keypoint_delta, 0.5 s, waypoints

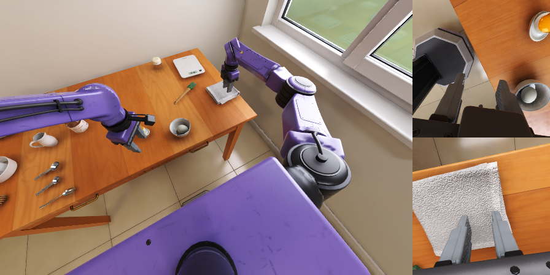R 122 560 631, 1 100 -1, 47 -1 -88, 31. L -244 447 222, 0 100 0, 13 0 99, 47. Camera 1389, 0 88 48, 100 0 0

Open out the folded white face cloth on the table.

R499544500500500502500500502 L500500500500500500500500500
